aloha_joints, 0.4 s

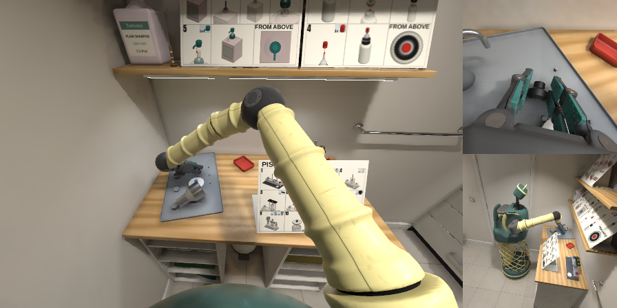R joints 111 -14 51 85 78 75 130, 788 221 39, 61 -36 -71, -50 -86 0, 37. Torso joints 630. Base. Camera 137 2 642, 79 2 -61, 3 -100 0
[1.941, -0.237, 0.882, 1.477, 1.364, 1.313, 2.270, 0.33, 0.630, 0.000, 0.000, 0.000]

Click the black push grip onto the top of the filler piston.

[1.950, -0.234, 0.889, 1.479, 1.371, 1.318, 2.263, 0.24, 0.630, 0.000, 0.000, 0.000]
